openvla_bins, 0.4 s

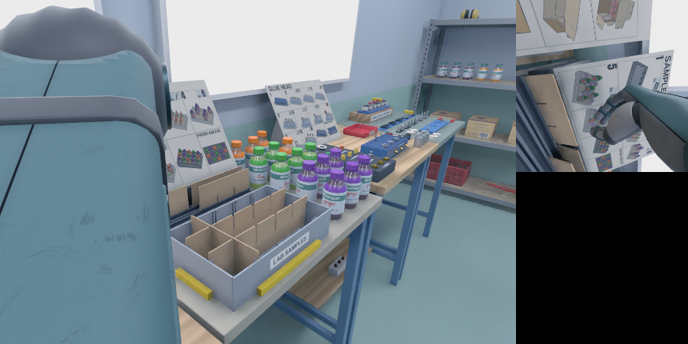R -249 -9 743, 30 51 81, -82 -29 49, 13, tips 15 33 124, 21 60 125, 4 61 125. Base. Camera 412, 3 -93 -37

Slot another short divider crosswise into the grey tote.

128 151 140 124 130 131 34 128 128 128 128 128 128 128 128 128 128 128 128
